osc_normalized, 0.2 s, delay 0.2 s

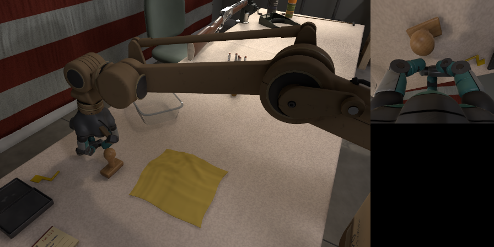R 829 84 804, 9 1 -100, 74 66 8, 27, tips 0 -26 118, 17 10 116, -23 13 119. Camera 347 454 1297, 39 -70 -60, -86 -51 3

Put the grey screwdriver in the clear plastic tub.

[0.009, -0.229, 0.107, -0.012, -0.029, 0.032, 0.81, 0.000, 0.000, 0.000, 0.000, 0.000, 0.000, 0.000, 0.000, 0.000]
